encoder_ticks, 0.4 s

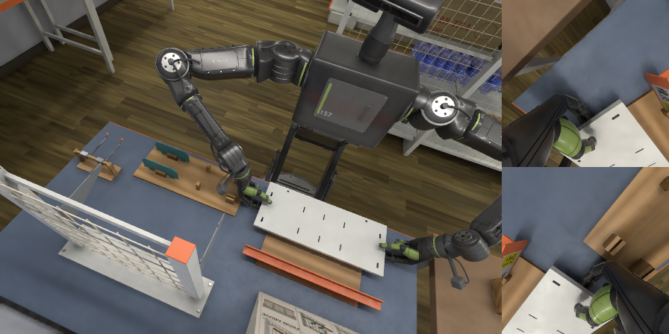R joints 84 64 -119 125 85 -38 145, 329 -125 842, 0 92 -39, 0 -39 -92, 32, tips 15 23 124, 24 70 125, 7 70 125, -10 40 66, -21 39 60. L joints 55 86 -85 113 107 -53 103, 327 282 841, 0 -92 -40, 0 -40 92, 32, tips 15 -23 124, 24 -70 125, 6 -70 125, -10 -40 66, -22 -39 59. Torso joints 415. Base. Camera 740 -114 1632, -55 -11 -83, -35 93 11
3008,2775,696,3468,3019,1619,3695,32,15,23,124,24,70,125,7,70,125,-10,40,66,-21,39,60,2674,3023,1082,3331,3270,1448,3222,32,15,-23,124,24,-70,125,6,-70,125,-10,-40,66,-22,-39,59,415,0,0,2048

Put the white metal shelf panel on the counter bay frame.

3008,2776,696,3469,3020,1619,3693,24,15,27,124,24,66,125,7,65,125,-10,40,66,-22,39,59,2674,3022,1083,3332,3263,1446,3229,23,15,-28,124,24,-65,125,7,-65,126,-10,-40,65,-21,-39,60,415,0,0,2048
